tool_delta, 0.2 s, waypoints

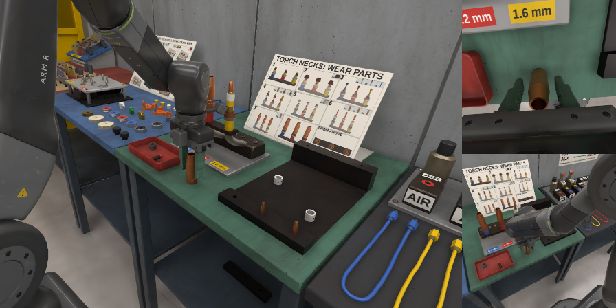R -81 358 624, 0 100 0, 71 0 -70, 48. Base. Camera 390, 2 45 89, 100 -5 0

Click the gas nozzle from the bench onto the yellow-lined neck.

R500501500500500500460 B500500500
